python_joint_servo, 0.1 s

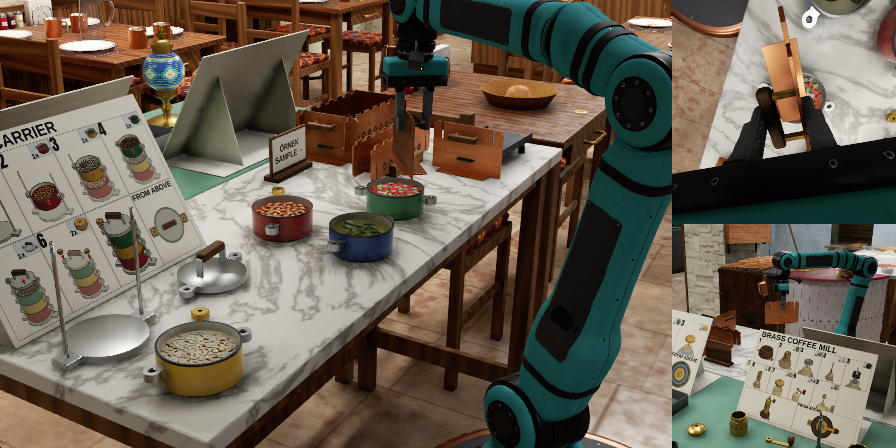R joints 29 -21 109 0 92 22, 395 -183 198, 0 1 -100, 78 63 1, 37. Camera -263 1202 621, 47 -80 -38, -86 -51 0
arm.servo_j([0.505, -0.358, 1.903, 0.008, 1.599, 0.388])
arm.gripper.move(0.037)

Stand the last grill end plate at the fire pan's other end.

arm.servo_j([0.645, -0.294, 1.847, 0.002, 1.586, 0.108])
arm.gripper.move(0.027)
